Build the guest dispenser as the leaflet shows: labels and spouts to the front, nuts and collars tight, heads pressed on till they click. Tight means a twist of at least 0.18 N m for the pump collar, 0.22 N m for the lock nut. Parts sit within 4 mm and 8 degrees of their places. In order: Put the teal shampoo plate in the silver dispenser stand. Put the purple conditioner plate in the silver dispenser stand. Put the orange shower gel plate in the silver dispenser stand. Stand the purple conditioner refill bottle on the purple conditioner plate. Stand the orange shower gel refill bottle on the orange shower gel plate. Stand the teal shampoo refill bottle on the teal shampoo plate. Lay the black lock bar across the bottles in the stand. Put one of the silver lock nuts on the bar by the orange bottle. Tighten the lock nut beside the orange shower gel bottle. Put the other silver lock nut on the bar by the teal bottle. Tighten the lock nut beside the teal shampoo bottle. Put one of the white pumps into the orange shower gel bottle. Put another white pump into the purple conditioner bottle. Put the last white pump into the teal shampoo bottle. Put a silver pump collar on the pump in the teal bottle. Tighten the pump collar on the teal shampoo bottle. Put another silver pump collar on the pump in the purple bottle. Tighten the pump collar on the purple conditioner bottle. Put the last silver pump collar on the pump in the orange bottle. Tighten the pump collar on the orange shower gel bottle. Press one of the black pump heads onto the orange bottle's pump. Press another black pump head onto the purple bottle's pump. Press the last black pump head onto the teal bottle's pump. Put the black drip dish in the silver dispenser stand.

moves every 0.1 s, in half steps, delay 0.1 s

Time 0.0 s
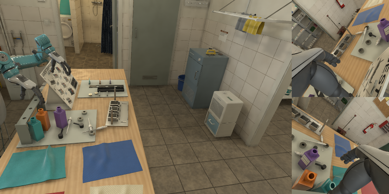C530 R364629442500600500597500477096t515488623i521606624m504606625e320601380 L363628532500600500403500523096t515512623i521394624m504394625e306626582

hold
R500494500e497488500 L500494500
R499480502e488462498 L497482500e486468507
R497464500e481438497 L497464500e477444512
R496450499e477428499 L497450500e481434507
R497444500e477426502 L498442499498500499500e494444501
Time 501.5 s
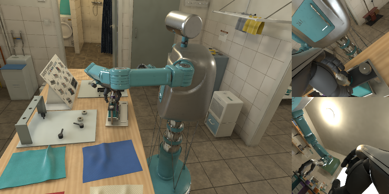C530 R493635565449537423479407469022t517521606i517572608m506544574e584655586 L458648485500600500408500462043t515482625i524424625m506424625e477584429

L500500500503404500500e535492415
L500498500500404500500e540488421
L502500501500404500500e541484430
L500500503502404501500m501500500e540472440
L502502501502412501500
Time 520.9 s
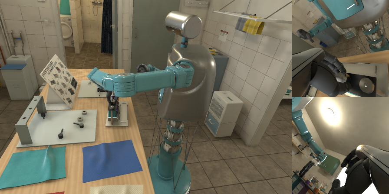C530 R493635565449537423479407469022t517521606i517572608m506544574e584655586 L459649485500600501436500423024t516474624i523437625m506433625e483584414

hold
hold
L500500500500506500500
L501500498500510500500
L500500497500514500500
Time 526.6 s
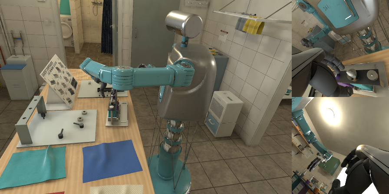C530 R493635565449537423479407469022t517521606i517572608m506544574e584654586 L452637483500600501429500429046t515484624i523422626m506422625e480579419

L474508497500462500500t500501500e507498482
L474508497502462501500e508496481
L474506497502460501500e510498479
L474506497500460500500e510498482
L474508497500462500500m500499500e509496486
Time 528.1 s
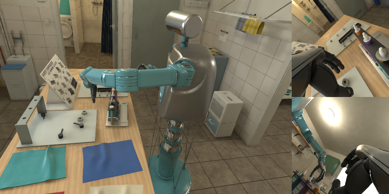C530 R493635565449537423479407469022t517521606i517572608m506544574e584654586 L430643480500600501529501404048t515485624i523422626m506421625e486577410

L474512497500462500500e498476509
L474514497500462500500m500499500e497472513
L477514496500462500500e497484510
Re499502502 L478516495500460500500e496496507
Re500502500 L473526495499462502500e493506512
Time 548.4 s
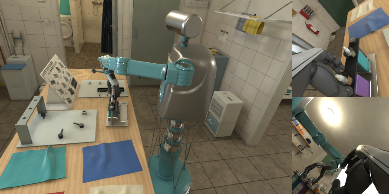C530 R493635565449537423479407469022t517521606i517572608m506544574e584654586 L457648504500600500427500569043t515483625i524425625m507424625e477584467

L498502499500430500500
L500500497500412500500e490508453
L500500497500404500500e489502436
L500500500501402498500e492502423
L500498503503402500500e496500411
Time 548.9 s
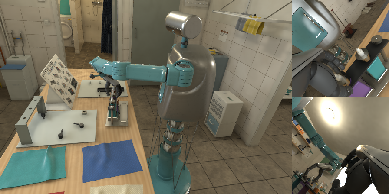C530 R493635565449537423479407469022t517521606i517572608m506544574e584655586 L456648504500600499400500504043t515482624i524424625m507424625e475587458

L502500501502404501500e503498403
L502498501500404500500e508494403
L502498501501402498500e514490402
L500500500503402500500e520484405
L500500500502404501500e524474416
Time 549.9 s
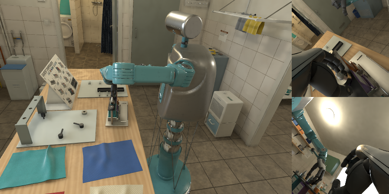C530 R493635565449537423479407469022t517521606i517572608m506544574e584655586 L456648504500600500506500400043t515482624i524424625m507424625e481574419

L502500501500450500500
L503500500500454497500e504464514
L503500500501456498500e500518487
L498500499500454500500e497550472
L496500499502450501500e495556478
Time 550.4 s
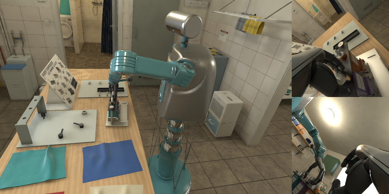C530 R493635565449537423479407469022t517521606i517572608m506544574e584655586 L457648504500600500547500412043t515482624i524424625m507424625e482564421

L497502500500434500500e493552496
L497500500500416500500e485538524
L497498503502404501500e479524547
L499500502502402501500e475518568
L499498502499402502500e475514583
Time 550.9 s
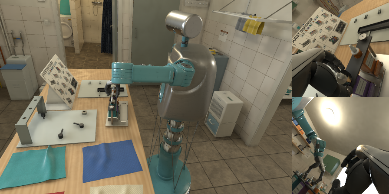C530 R494635565449537423479407469022t517521606i517572608m506544574e584654586 L456648504500600501593500463043t515482624i524424625m507424625e479576423

L500500500497402500500e478514589
L502500501498402499500e485506592
L503502500498402499500e491510589
L500500500498402499500e496518580
L500502500498406499500e499524570
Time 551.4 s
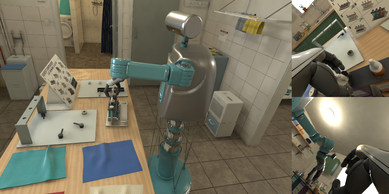C530 R494635565449537423479407469022t517521606i517572608m506544574e584655586 L456648504500600501587500549043t515482624i524424625m507424625e475579445

L500500500497424500500e502504557
L503502500499444502500e504496539
L500498500500470500500
hold
hold
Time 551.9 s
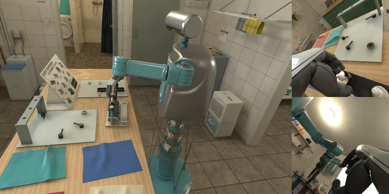C530 R494635565449537423479407469022t517521606i517572608m506544574e584655586 L456648504500600500551500586043t515482624i524424625m507424625e475581457

hold
Lt500497500i500503500m500503500
Lt500495500i500505500m500505500
Lt500495500i500505500m500505500
Lt500495500i500505500m500505500
Lt500496500i500505500m500505500
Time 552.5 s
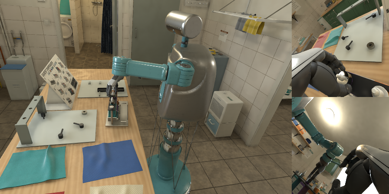C530 R493635565449537423479407469022t517521606i517572608m506544574e584655586 L456648504500600500551500586034t515478624i524429625m507429625e475581457

Lt500496500i500505500m500505500
Lt500501500i500505500m500505500
Lt500496499i500502499m500502499
Lt501487497i499505499m500505498
Lt502477494i499507498m499507497
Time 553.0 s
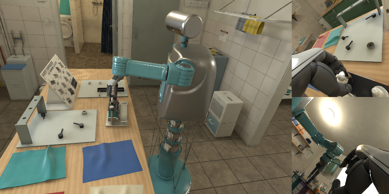C530 R493635565449537423479407469022t517521606i517572608m506544574e584655586 L456648504500600500551500586028t515477625i524434625m507433625e475581457

Lt502476493i499510497m499509496
Li499511497m499511496
hold
Li498511497
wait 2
L500500500500516500500
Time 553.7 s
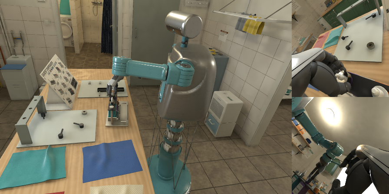C530 R493635565449537423479407469022t517521606i517572608m506544574e584655586 L456648504500600500551500586025t516474624i524434625m506433625e475581457

L500500500500536500500
L500500500500558500500
L500500500500576500500e499474455
L500500500500584500500e502468444
L500502500500584500500
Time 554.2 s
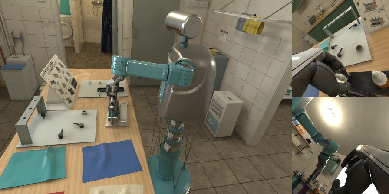C530 R494635565449537423479407469022t517521606i517572608m506544574e584655586 L456648504500600500580500560025t516474624i524434625m506433625e475577451

L501502498502584501500
L503502500500584500500t500478494
L500500500500584500500e515486426
Re499504502 L500500500501584498500e519484427
L501500498501586498500e521486431
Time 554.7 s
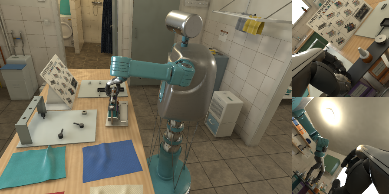C530 R493635565449537423479407469022t517521606i517572608m506544574e584654586 L456648505499600499599501487025t516474624i524434625m506433625e477573433

L501500498501586498500e522486443
L501502498501584498500e520478457
L501502498501580498500e515468479
L500502500501566498500e509460502
L498502499501550498500t499479493e505450525
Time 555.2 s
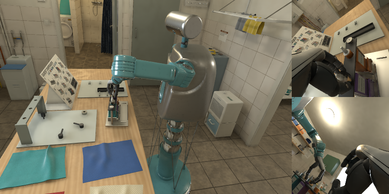C530 R493635565449537423479407469022t517521606i517572608m506544574e584655586 L457648504499600500562500421025t516474624i524434625m506433625e482567421

L500502497500540500500e503458528
L497500497499538502500e501494506
L496502499499542502500e494552476
L498502499500550500500e492592460
L500500497498554499500e494600466
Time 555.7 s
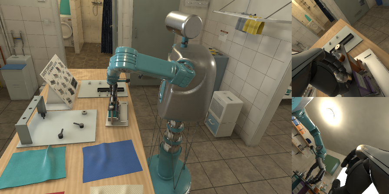C530 R494635565449537423479407469022t517521606i517572608m506544574e584655586 L457648505499600500525500403025t515474624i524434625m506433625e482564422

L501502498498564499500
L500502497500576500500
L501502498500584500500
L500502500500586500500e480532561
L500502500500586500500e481518573
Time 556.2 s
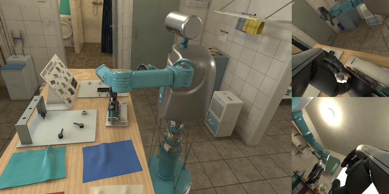C530 R493635565449537423479407469022t517521606i517572608m506544574e584656587 L457648504500600500465500406025t514474624i524434625m506433625e479584422

L500502500499586502500e481512578
L500502500499586502500e485510584
L498502499499586502500e488506586
L498502499499586502500e495500587
L498500499497586503500e498492587
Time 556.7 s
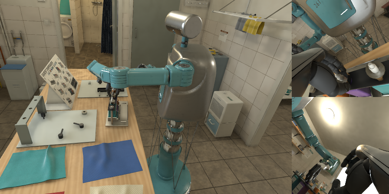C530 R493635565449537423479407469022t517521606i517572608m506544574e584655586 L457648504501600501409501458024t514474624i524435625m506433625e475588442

L498500499497586503500e503488581
L498502499497584503500e505490572
L498502499499584502500e508492562
L498500499499586502500t502478494e507490550
L497502500499576502500e507490535
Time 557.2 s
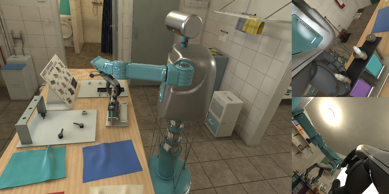C530 R493635565449537423479407469022t517521606i517572608m506544574e584655586 L457648504501600501406500534024t514474624i524435625m506433625e475586462

L497502500499558502500
L498502499499536502500
hold
hold
Lt502479494
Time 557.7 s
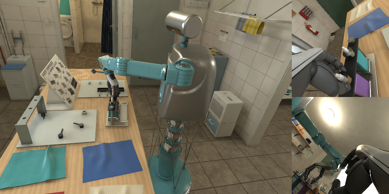C530 R493635565449537423479407469022t517521606i517572608m506544574e584655586 L456648504500600500430500571024t514474624i524435625m506433625e476585467

Lt501490498i499505499m500505499
Lt500501500i500499500m500500501
Lm500499500
Lt500501500i500498500m500498500
Lt500501500i500498500m500497499
Lt500503500i500496500m500496500
Lt500507500i500492500m500493500
hold
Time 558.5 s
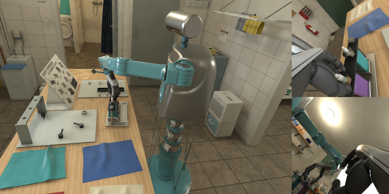C530 R493635565449537423479407469022t517521606i517572608m506544574e584655586 L456649504500600500430500571033t514478625i524431625m506429625e476585467

Lt501504500m501496500
Lt501501500
hold
hold
L500500500500488500500
L501500498500468500500
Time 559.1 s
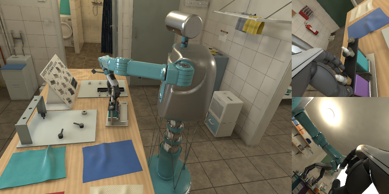C530 R493635565449537423479407469022t517521606i517572608m506544574e584655586 L456649504500600500429500571043t515483625i524425625m507424626e476585467

L501500498500442500500
L500500500500420500500e493508465
L500500500500406500500e491504448
L502500501500402500500e492504428
L503498500501400498500e495502415
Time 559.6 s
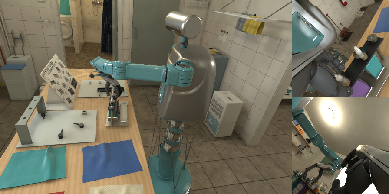C530 R493635565449537423479407469022t517521606i517572608m506544574e584655586 L456649504500600500401500513043t515483625i524425625m507424626e475587460

L500500500501400498500e500500406
L500498500503402500500e505496400
L502500501502402501500e512494398
L502498501502400501500e517488402
L502500501503400500500e522480409
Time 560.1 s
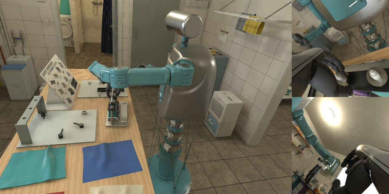C530 R493635565449537423479407469022t517521606i517572608m506544574e584654586 L457648504499600499429499430043t515483625i524425625m507424626e476586436

L502500501503402500500e523470423
L502500501503406500500e523454441
L503498503503418500500e517438470
L503498503502438501500e509434495
L502500501500454500500e505438512
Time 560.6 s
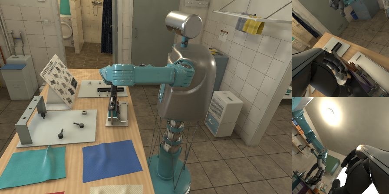C530 R493635565449537423479407469022t517521606i517572608m506544574e584655586 L457648504500600500503500400043t515483625i524425625m507424626e481576419

L500502500500460500500
L498498499500460500500
L503500500501460498500e504464517
L504500501501458498500e502514486
L500500500500454500500e497546472
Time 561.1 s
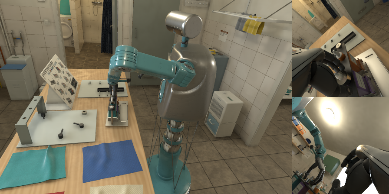C530 R494635565449537423479407469022t517521606i517572608m506544574e584655586 L457649504500600500539500408043t515483625i524425625m507424626e482561424

L496498499500452500500e497542479
L496498502500448500500e493536496
L497500503500428500500e488536514
L499502502502410501500e481530539
L499502502502402501500e477518562
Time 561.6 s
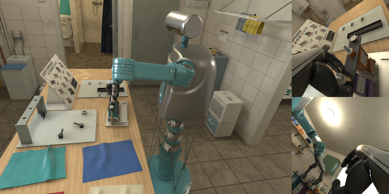C530 R494635565449537423479407469022t517521606i517572608m506544574e584655586 L457649504500600500581500441043t515483625i524425625m507424626e481571421

Re500494500 L497498503499400502500e476512579
L499500502499400502500e478516589
L500506500498400499500e482522590
L498502499498400499500e489522585
L501502498498406499500e494524576
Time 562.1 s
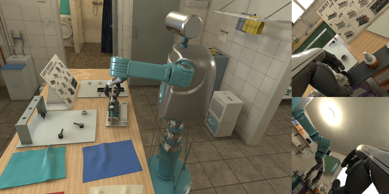C530 R493635565449537423479407469022t517521606i517573608m506544574e584655586 L456649505500600501596500528043t515483625i524425625m507424626e475576440

L503500500498426499500
L503502500498448499500
L501502498498474499500
hold
hold
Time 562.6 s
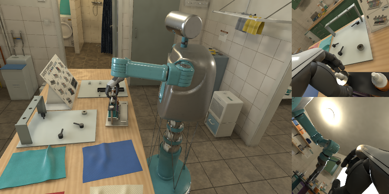C530 R493635565449537423479407469022t517521606i517572608m506544574e584655586 L456649504500600500571500570043t515483625i524425625m507424626e474581453

L500500500499500502500t500498500i500501500m500502500
Lt500494500i500505500m500505500
L500500500500500500500m500505500
Lt500494500i500505500m500505500
Lt500495500i500505500m500506500
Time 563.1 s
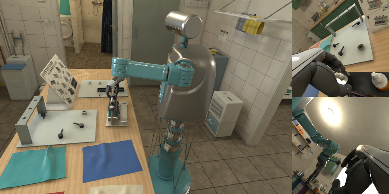C530 R493635565449537423479407469022t517521606i517573608m506544574e584655586 L456649504500600500571500570034t515478625i524429625m507429626e474581453

Lt500495500i500505500m500506500
Lt500500499i500505500m500506500
Lt500493498i500502499m500502498
Lt501484496i499505498m499505497
Lt502475493i499508497m499508496
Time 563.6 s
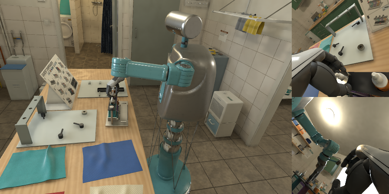C530 R493635565449537423479407469022t517521606i517573608m506544574e584655586 L456649504500600500571500570028t515476624i524433625m507433625e474581453

L500500500i498510497m499510496
Lm500511496
L500500500500504500500
L500500500500518500500
L500498500500538500500
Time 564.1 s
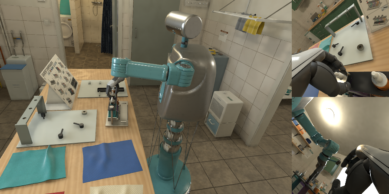C530 R493635565449537423479407469022t517521606i517573608m506544574e584655586 L456649504500600500573500568026t516473624i523433625m506433625e474581453

L500498500500558500500
L500498500500572500500e502476447
L500498500500578500500e506474440
L500498500500578500500e510478435
L500498500502578501500e512484432
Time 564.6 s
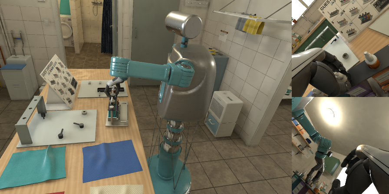C530 R493635565449537423479407469022t517521606i517573608m506544574e584655586 L456649504500600499599500516025t516473624i523433625m506433625e475576442

L502500501503578500500e515488429
L502500501501578498500t500479493e518490432
L500498500500578500500e520488439
L501500498500578500500e520486449
Re500500500 L501500498500578500500e518480463
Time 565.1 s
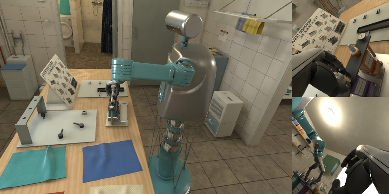C530 R493635565449537423479407469022t517521606i517573608m506544574e584654586 L457649504499600500585500447025t516473624i523433625m506433625e479573425

L500500500501578498500e514464483
L501500498500574497500e509454505
L500498500501562498500e505454519
L497498500500548500500e501484508
L497498500500544503500e497528487
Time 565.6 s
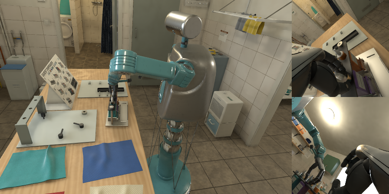C530 R493635565449537423479407469022t517521606i517573608m506544574e584655586 L456649504500600500537500407025t516473624i523433625m506433625e482564422

L501500498500550500500e496578471
L501500498500562500500t499480494e496600471
L503500497500570500500
L501500498500576500500
L500498500500574500500
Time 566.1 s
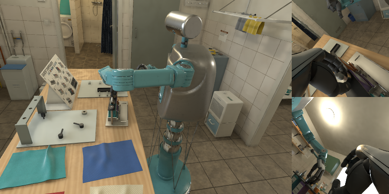C530 R493635565449537423479407469022t517521606i517573608m506544574e584655586 L457649504500600500486500401025t515473624i523433625m506433625e481580418

L500498500500560500500
L500500500500540500500
L500500500499520502500
L501498498
hold
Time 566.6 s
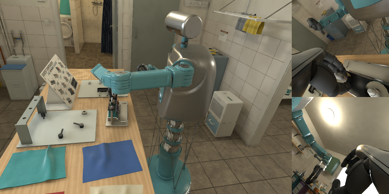C530 R493635565449537423479407469022t517521606i517573608m506544574e584655586 L457649504500600501449501414025t515473624i523433625m506433625e478587426

hold
L500498500500504500500
L500498500500510500500
L500498500500516500500e494496516
L501500498500522500500
L501500498500524500500
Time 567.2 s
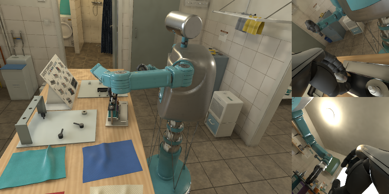C530 R493635565449537423479407469022t517521606i517573608m506544574e584655586 L457649504500600501444501417025t515473624i523433625m506433625e478587427

L500498500500524500500
L500498500499520502500
L500500500499514502500
L501498498500508500500
hold
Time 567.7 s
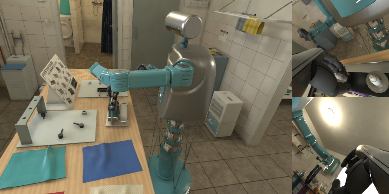C530 R493635565449537423479407469022t517521606i517573608m506544574e584655586 L457649504500600501430500429025t516473624i523433625m506433625e476588432

hold
L500500500500504500500
L500500500500510500500
L500500500500514500500
L500500500500518500500
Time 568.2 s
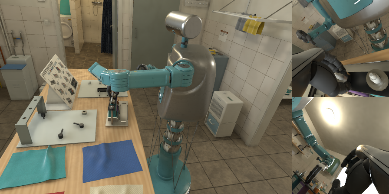C530 R493635565449537423479407469022t517521606i517573608m506544574e584655586 L457649504500600501427501432025t517473624i523433625m506433625e476589433

L500500500499516502500t496479494i500510498
L501500498497512500500
hold
L501500498500504500500
hold
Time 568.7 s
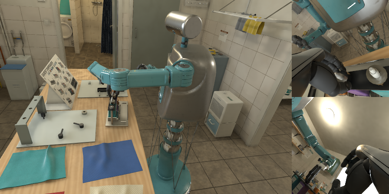C530 R493635565449537423479407469022t517521606i517573608m506544574e584655586 L457649504500600500420500440025t518473624i524433625m506433625e475589436

hold
L500500500500506500500
L498500499500510500500t494480493
L498500499500514500500
L500500500500518500500e499494520
